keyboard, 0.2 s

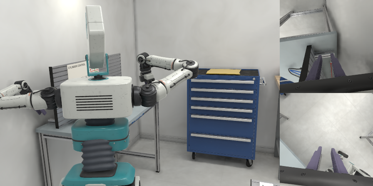R 57 413 1632, 17 98 5, 31 0 -95, 34. L -671 505 1728, 21 82 53, -93 0 37, 31. Base. Camera 621, -1 22 97, 100 4 0

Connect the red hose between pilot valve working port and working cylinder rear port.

L> d7 f12 w21
